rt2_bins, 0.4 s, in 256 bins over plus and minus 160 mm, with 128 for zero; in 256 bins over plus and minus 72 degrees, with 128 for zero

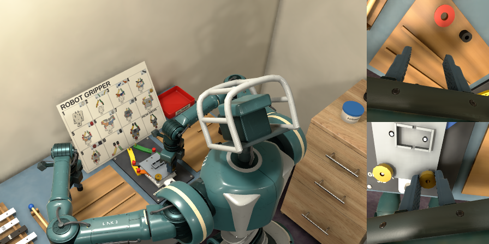R 365 -28 60, 0 0 -100, 37 -93 0, 24. L 479 337 108, 0 0 -100, 51 -86 0, 52. Base. Camera -429 694 1386, 51 -49 -71, -67 -74 3

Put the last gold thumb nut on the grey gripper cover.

0 128 128 128 128 128 42 222 128 128 128 128 128 128 134 128 128 128
